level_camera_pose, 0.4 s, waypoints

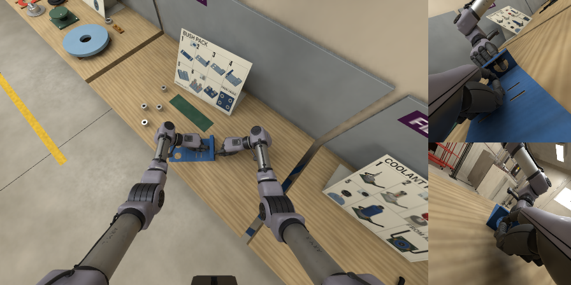R 52 831 263, -37 93 -1, -93 -37 -3, 0, tips 33 78 95, 26 110 121, 5 40 64, -11 37 58, -27 36 54. L -72 847 292, 36 93 1, -93 36 -2, 0, tips 32 -78 94, 27 -112 120, 5 -40 64, -11 -37 58, -27 -36 54. Base. Head 0 69. Camera 831, 0 93 36, 100 0 0
R513708316463593499407463497000t500500500i500500500m500500500r500500500l500500500 L482712323536593501407536498000t500500500i500500500m500500500r500500500l500500500 B500500500 E500500

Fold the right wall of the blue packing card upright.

R518708316i500502499l500499500 L482713323534594501406534497000t501502501i499513505r500500501
